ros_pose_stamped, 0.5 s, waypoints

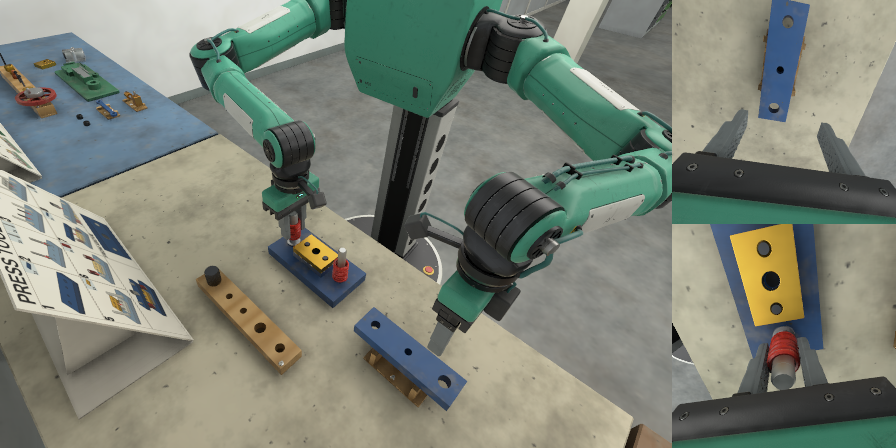R 593 61 68, 0 1 -100, 100 -10 0, 31. L 665 438 178, 1 0 -100, -100 10 -1, 80. Camera 997 453 631, -59 -41 -70, -61 79 6
right_pose: {position: {x: 0.5928, y: 0.0613, z: 0.0681}, orientation: {x: -0.741, y: -0.671, z: -0.001, w: 0.003}}
right_gripper: {position: 0.0310}
left_pose: {position: {x: 0.6652, y: 0.4380, z: 0.1784}, orientation: {x: -0.671, y: 0.741, z: -0.003, w: 0.001}}
left_gripper: {position: 0.0796}

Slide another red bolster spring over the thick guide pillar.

right_pose: {position: {x: 0.5930, y: 0.0606, z: 0.0554}, orientation: {x: -0.742, y: -0.671, z: -0.001, w: 0.002}}
right_gripper: {position: 0.0210}
